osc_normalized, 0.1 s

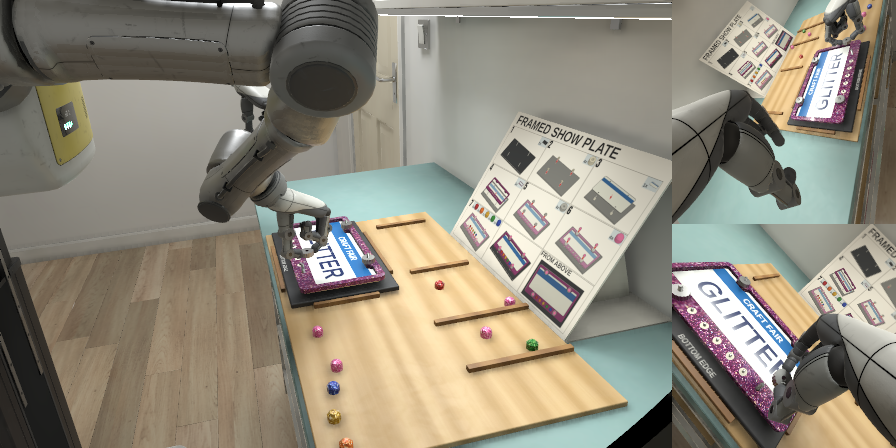R 462 -7 83, 1 0 -100, 94 34 1, 9, tips 17 35 122, 18 70 123, 7 48 68, -11 46 60. L 431 387 211, 0 0 -100, -71 71 0, 18, tips 16 -27 122, 17 -75 124, 7 -47 80, -11 -43 72. Base. Camera 364 -862 500, 17 91 -39, 98 -21 -7

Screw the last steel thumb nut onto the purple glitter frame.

[-0.009, 0.005, -0.010, 0.000, 0.000, 0.000, 1.00, 0.000, 0.000, 0.000, 0.000, 0.000, 0.000, 0.000, 0.000, 0.000, 0.000, 0.000, 0.000, 0.000, 0.000, 0.000, 0.000, 0.000, 0.000, 0.65, 0.000, 0.000, 0.000, 0.000, 0.000, 0.000, 0.000, 0.000, 0.000, 0.000, 0.000, 0.000, 0.000, 0.000, 0.000]
